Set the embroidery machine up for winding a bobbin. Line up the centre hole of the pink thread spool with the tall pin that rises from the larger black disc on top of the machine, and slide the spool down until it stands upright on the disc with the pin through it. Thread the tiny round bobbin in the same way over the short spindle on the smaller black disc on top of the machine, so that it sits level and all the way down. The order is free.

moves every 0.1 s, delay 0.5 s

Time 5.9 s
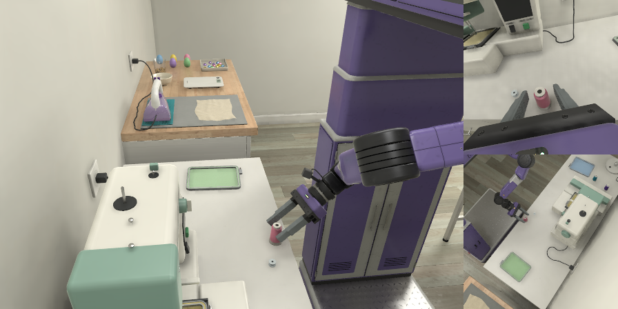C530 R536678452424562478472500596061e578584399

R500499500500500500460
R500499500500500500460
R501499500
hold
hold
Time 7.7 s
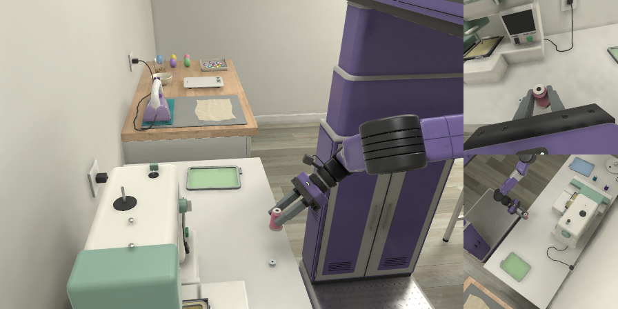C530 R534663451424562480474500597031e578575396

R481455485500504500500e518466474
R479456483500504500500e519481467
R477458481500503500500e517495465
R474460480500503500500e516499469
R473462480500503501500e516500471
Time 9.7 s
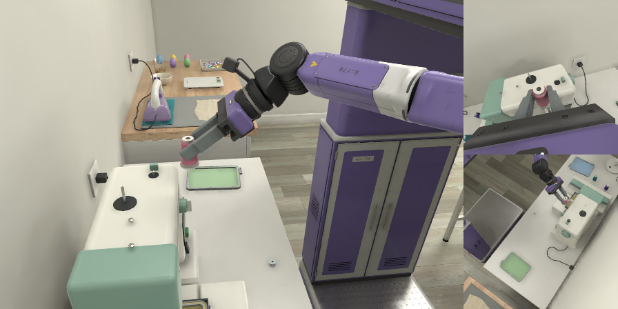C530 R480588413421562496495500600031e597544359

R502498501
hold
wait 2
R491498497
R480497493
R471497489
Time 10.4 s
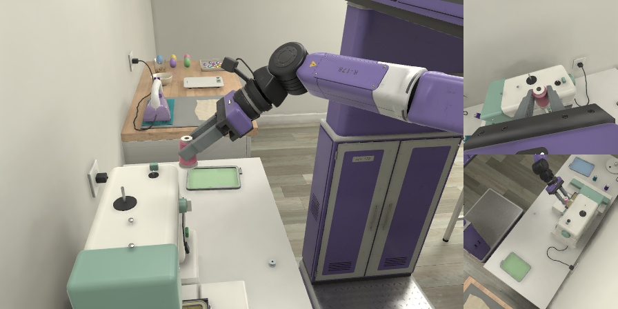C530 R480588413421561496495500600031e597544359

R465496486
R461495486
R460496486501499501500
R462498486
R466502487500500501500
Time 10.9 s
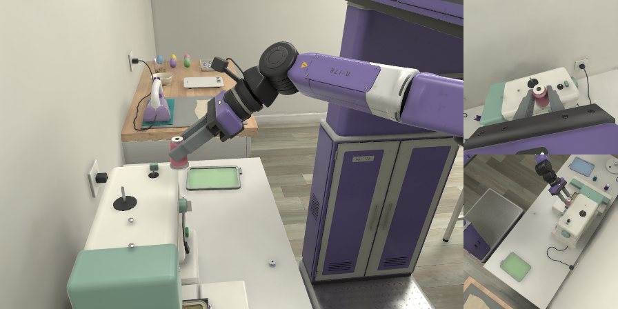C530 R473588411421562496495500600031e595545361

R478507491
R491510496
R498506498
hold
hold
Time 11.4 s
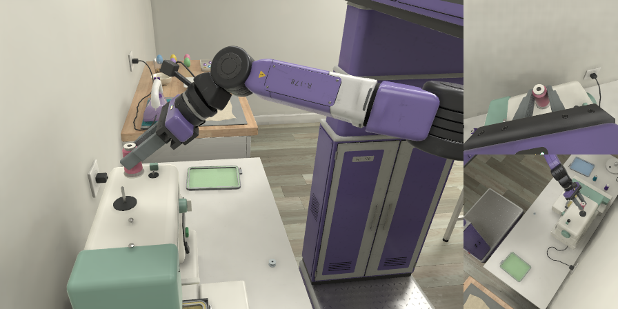C530 R452587403422562496494499600031e586552374

hold
hold
hold
R501499500
hold
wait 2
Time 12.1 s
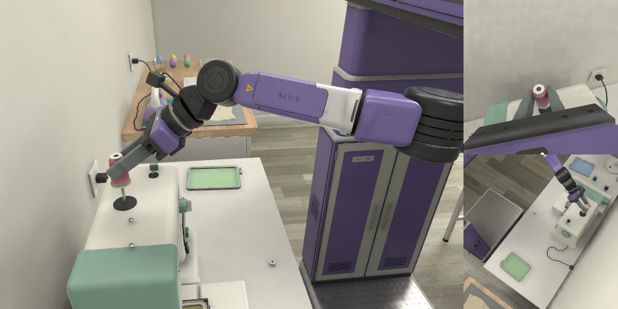C530 R447591401421561496494500600031e583556380

R501500501
R501502501
R501505500
R501507500
R501509500
R502510501
R502510501
R501511500
R501511500
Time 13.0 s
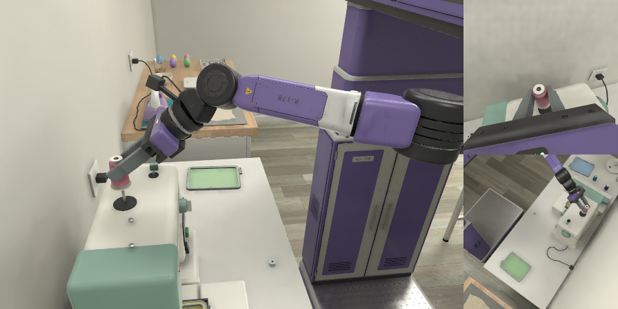C530 R447593401421561496494500600031e583557380

R501509500
R501505501
R501503501
R501501501
R501500500
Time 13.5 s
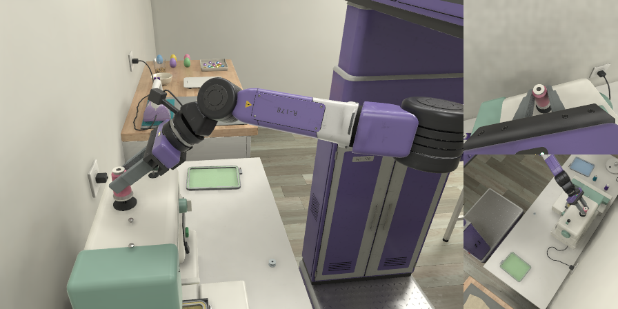C530 R447600401421561496494499600031e582561379

hold
hold
R501499500499500500521
hold
hold
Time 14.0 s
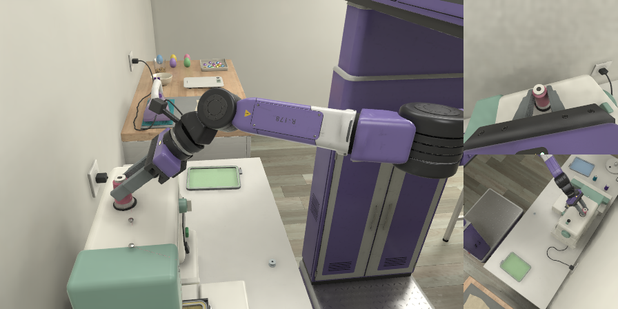C530 R447604401421561496495500600031e582563379

hold
R502498501
hold
hold
hold
R508492501
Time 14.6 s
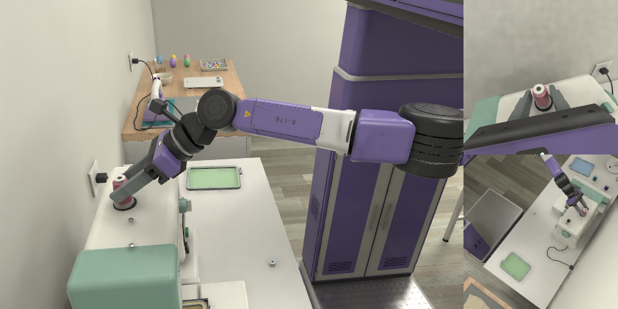C530 R447604401421561496495500600052e582563379

R517486503
R529484505
R539488508e519481467
R545494510501503500500e523482464
R548502513501506501500e526490462
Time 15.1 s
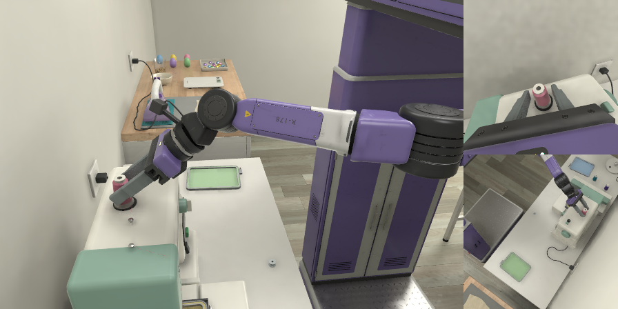C530 R447604401421561496495500600052e582563379

R548510513501509502500
R546515515501511502503
R544519515501511502500
R543523515502512503496
R541527514502512503500e524522473
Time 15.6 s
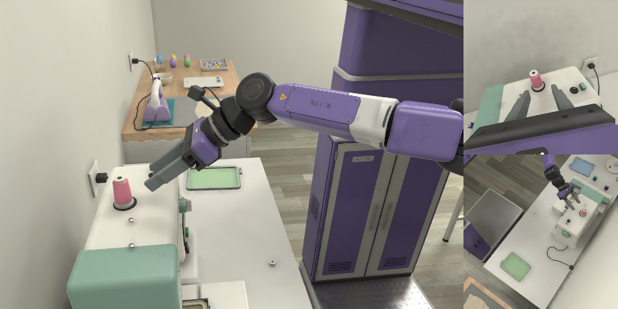C530 R467598405420560498497500600052e591554363

R539529513502512503490e523524477
R537531513501512502500
R536534513501512502500
R534536513501512503500
R532537511502511503495
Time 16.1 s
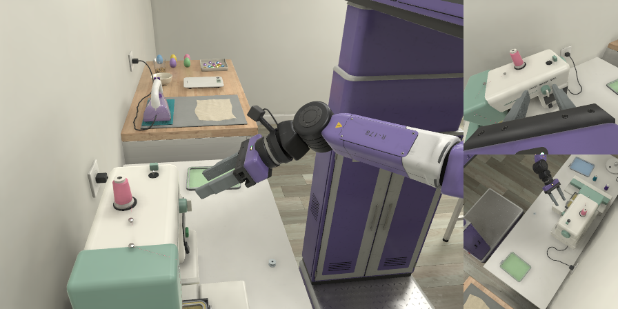C530 R491609412418556516518498598055e606560344

R531538511502511503500e527548491
R530539511501512503500e531554494
R527541510501512503500e531553499
R526541509501512503500e530546502
R525542509501511503500e526536503
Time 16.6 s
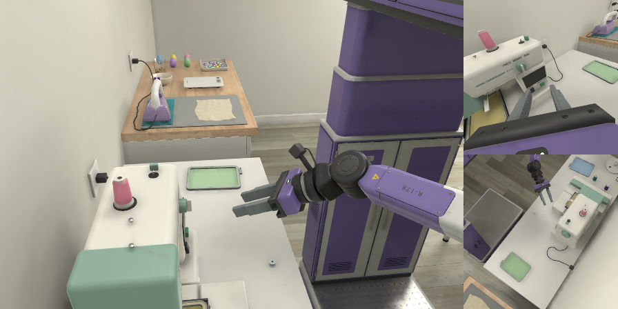C530 R511628419421551535539498592040e618577333

R523543508502511503503e520525503
R520541507501508502500e514519504
R517537505500505501500e512519506
R513530504500503500495e510517506
R508520502e506511504
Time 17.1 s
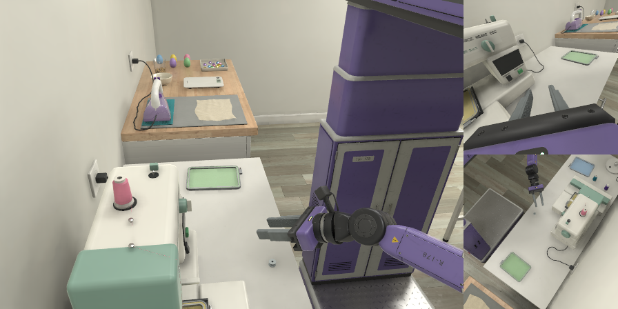C530 R527651424428545552558499581040e635605330

R504510501e503505502
R502503501e501501501
Re500499500
hold
hold
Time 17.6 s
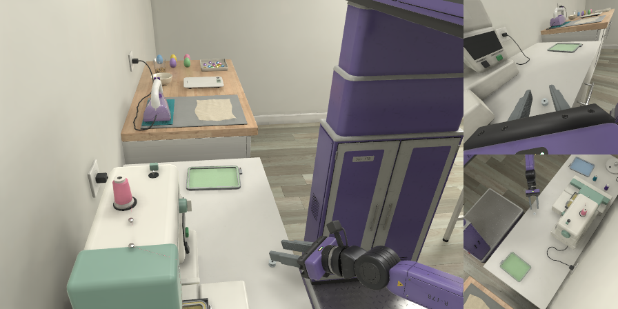C530 R536672427433542561567500574038e644618333

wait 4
R499499500
hold
hold
hold
R498504502
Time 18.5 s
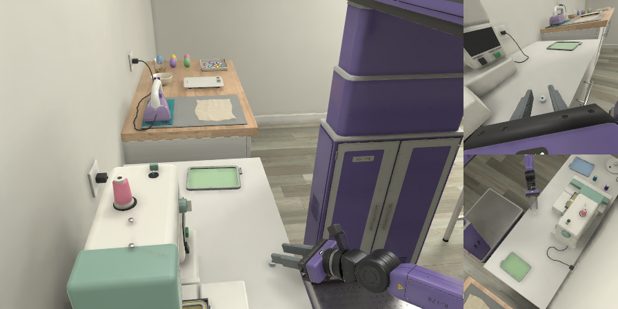C530 R536673428433542561567499574038e645619334

R496509505
R494513506
R493515506
R495514505
R497512503
R498509502
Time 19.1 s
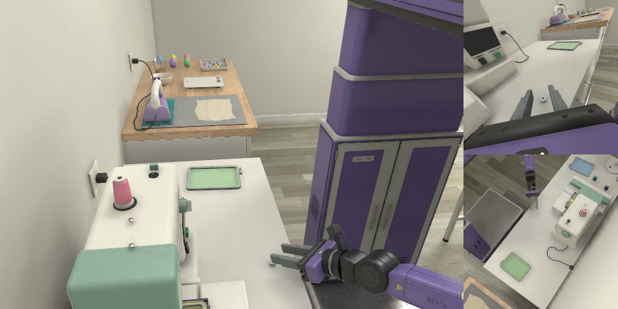C530 R536674428433542561567499574038e644620334

R499506501
hold
hold
hold
R500499500500500501462
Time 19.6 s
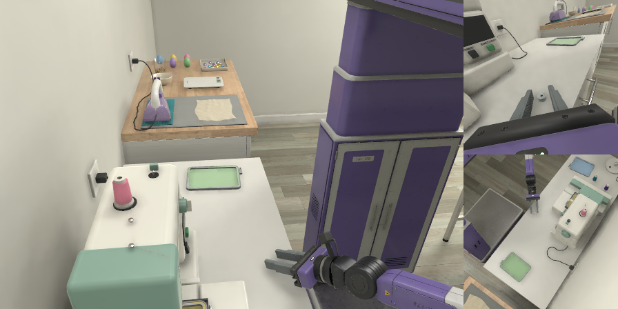C530 R533682430433542561567499574038e641624339

hold
hold
hold
hold
hold
hold
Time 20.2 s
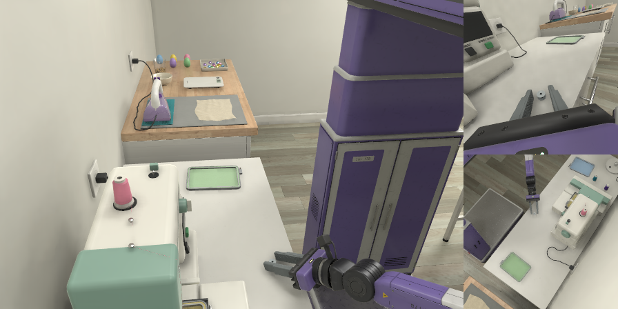C530 R532684431433542561567500574038e640625339

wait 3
R499489500
R496477500
R490467500
R485459501500501500500
R482454501500502500500
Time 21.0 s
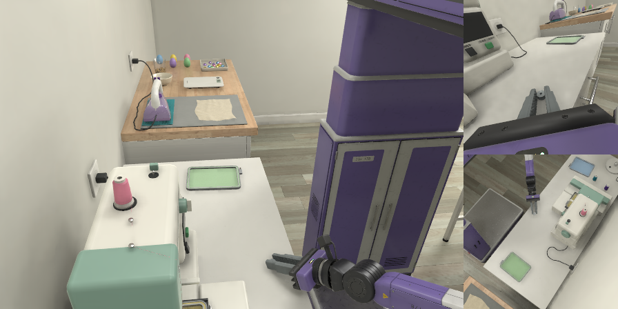C530 R532684431433542561567500574020e641625340

R479453501500502500500
R477453501500502500500
R476454500500503500500
R475455500500503500500
R474455500500502501500
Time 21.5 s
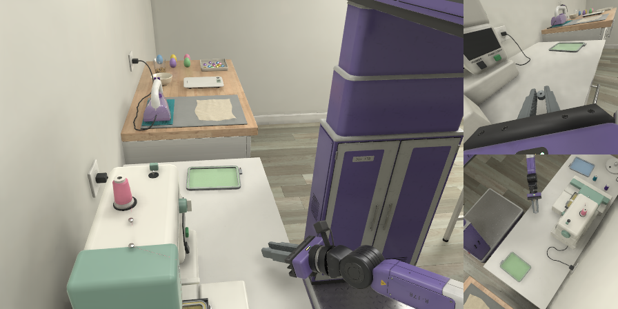C530 R528671430433542561567500574020e637618336

R474458500500502501500
R474459500500502500500e466414527
R472458500500502500500
R471458500499502500500
R469457499499502500500e482449540
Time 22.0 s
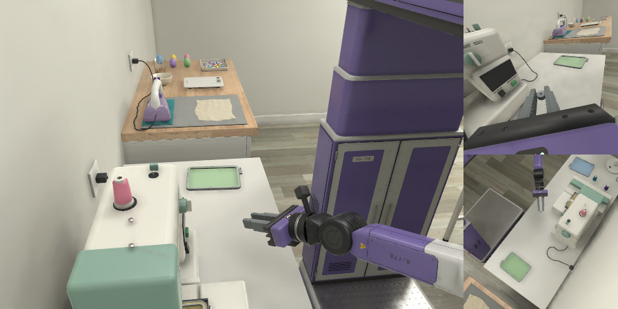C530 R515645430436542564571500571020e619589334

R467458500500502500500e487470532
R466461500e487483527
R464463500500501501500e486493524
R461467499500502501500e483504524
R458472499500502500500e478513529
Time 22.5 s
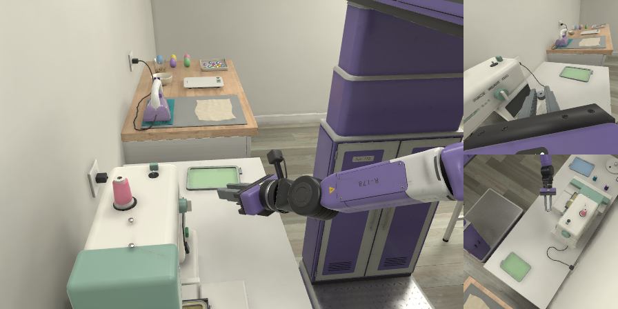C530 R499623430439542567574500568020e603546351

R458482499
R460492499
R469500499
R480505499
R490504499
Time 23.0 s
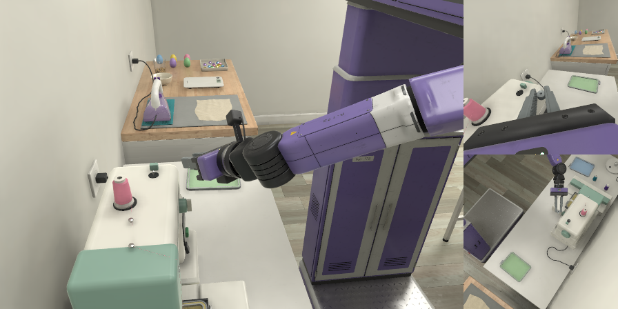C530 R479602430442542569577500564020e594537367

hold
hold
hold
hold
R501499500500501500500
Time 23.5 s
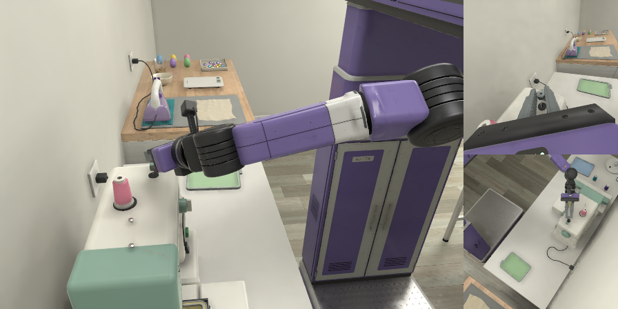C530 R460599429443543570577500563020e583552383

R502498500
hold
hold
hold
R501502500
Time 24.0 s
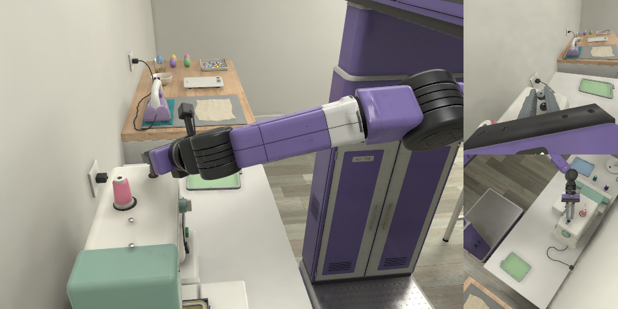C530 R459600429442542570577500564020e582553384

R501505499
R501507499
R501508499
R501507499
R501504500
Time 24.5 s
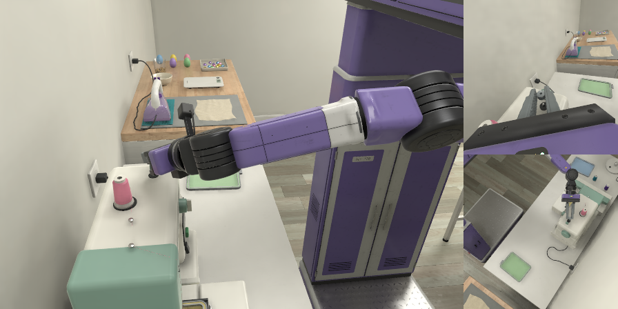C530 R459600429443543570578500563020e582553384

R501502500
hold
hold
hold
R502499501
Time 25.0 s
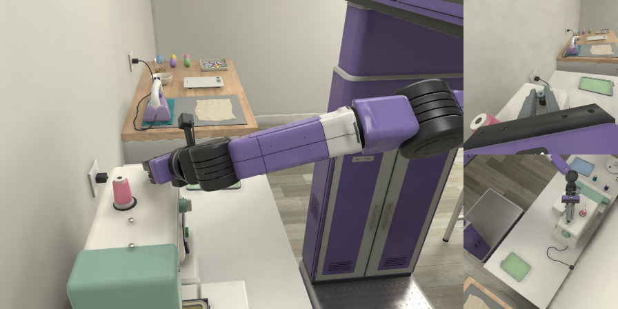C530 R459604428443542570578500563020e581557384

hold
R502500501
hold
R501501500
R501501500
R501502501
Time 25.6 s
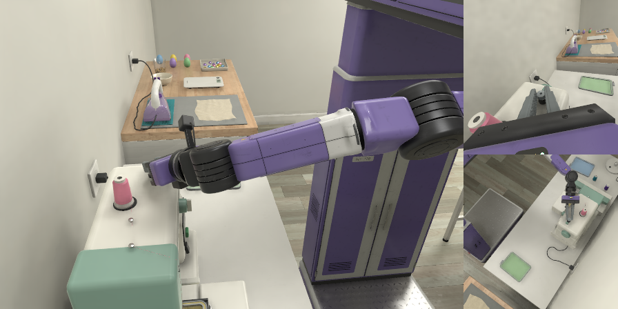C530 R459605428443543570578500563020e581557383

R501503501
R502505501
R502503500
R502501500
R502501500
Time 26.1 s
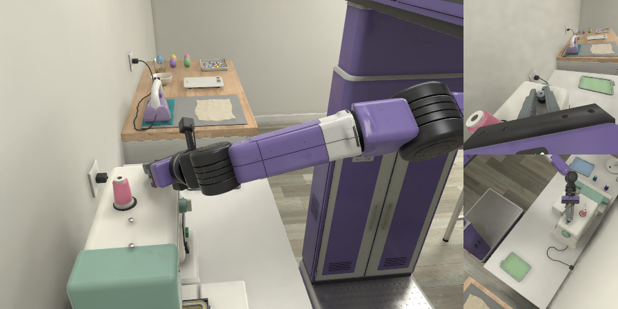C530 R459606428443542570578500563020e581558383

hold
R502499500
hold
hold
R502499500
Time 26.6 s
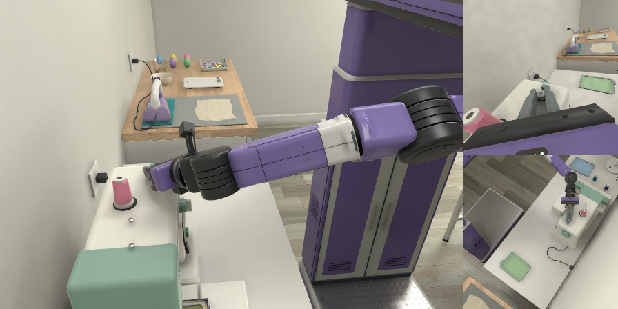C530 R459609428443542570578500563020e581559383

R502500500500500500515
R502499500500500500508
hold
hold
hold
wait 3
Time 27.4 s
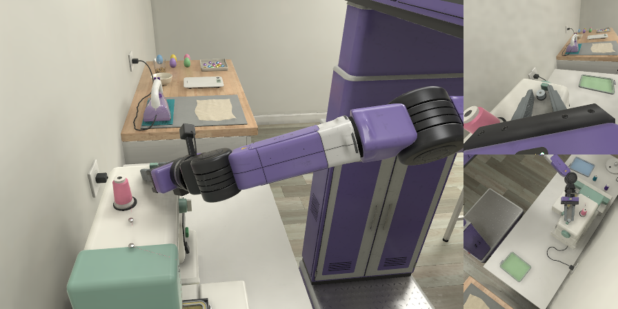C530 R459609428443542570578500563035e581559383

R502498500
R505492496
R509485492
R515478489
R521474488
R527474490
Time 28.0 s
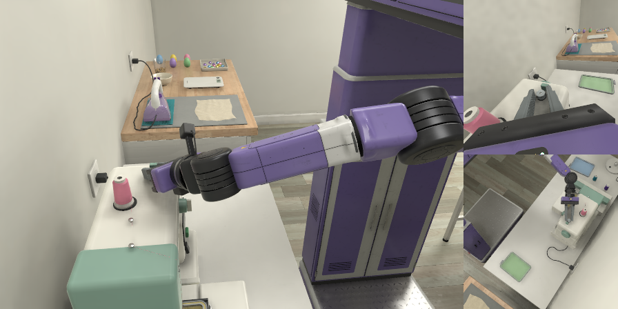C530 R459609428443542570578500563028e581559383

R530477494
R520486498e515484482
R507495500e506504486
R501499501e502511489
Re501512490
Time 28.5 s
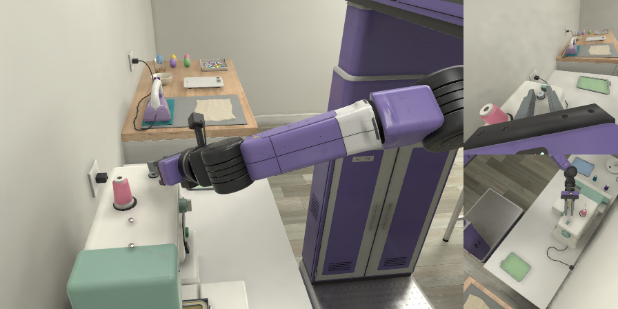C530 R465601424442542570577500563028e587547375

Re502512490
R505496500500500500540
R517488499500500500540
R529481500500500500540e522471486
R534479499500500500540
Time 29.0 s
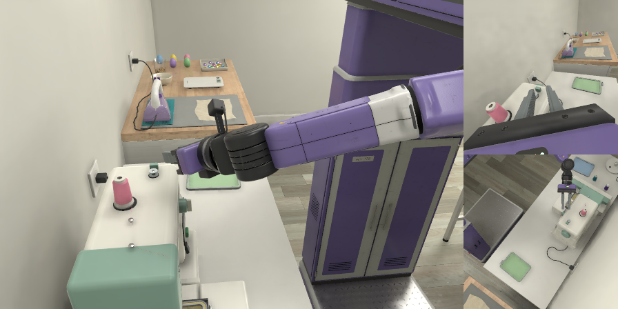C530 R473595422443542570577500563028e594540365

R532481499500501500539
R525485499e520486487
R517489500e514494489
R509494500
hold
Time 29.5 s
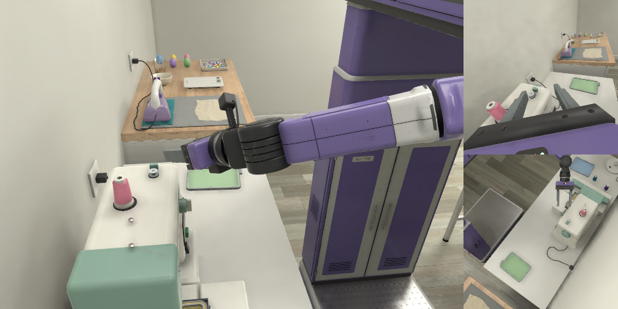C530 R480591422442542570577500564071e600536359

hold
hold
hold
hold
hold
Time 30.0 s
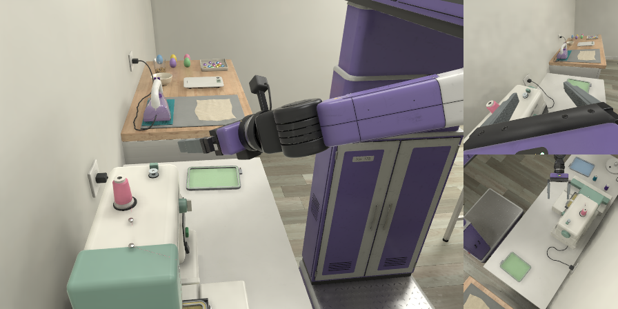C530 R492584421443542570577500563110e609529353

hold
hold
hold
hold
hold
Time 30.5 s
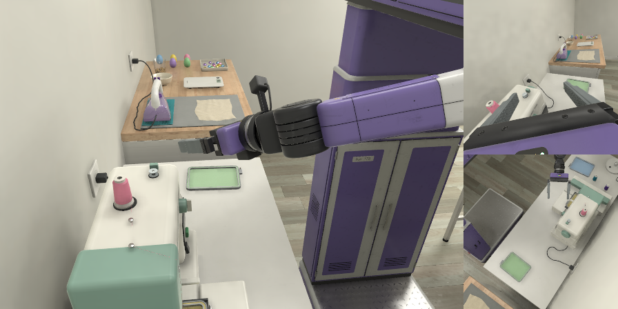C530 R492584421443542570578500563110e609529353

hold
hold
hold
hold
hold
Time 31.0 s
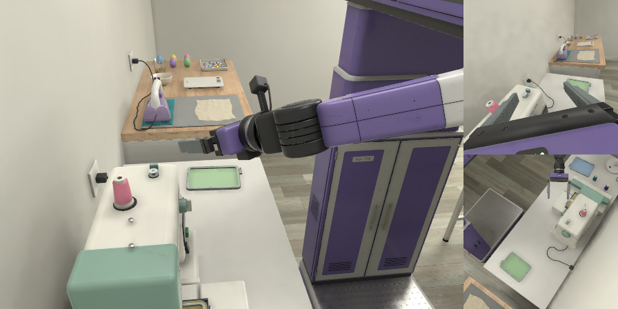C530 R492584421443542570578500563110e609529353

done
